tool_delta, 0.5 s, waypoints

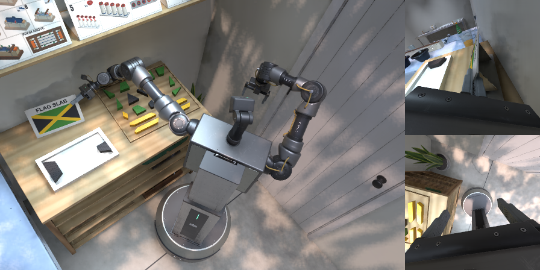R 517 1300 1095, 0 100 0, 93 0 -36, 110. L -465 1457 1047, -70 29 -65, -47 50 73, 3. Base. Camera 1574, 15 84 53, 98 -17 0

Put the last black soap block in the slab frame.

R500500500 L502499500500500500497 B500500500
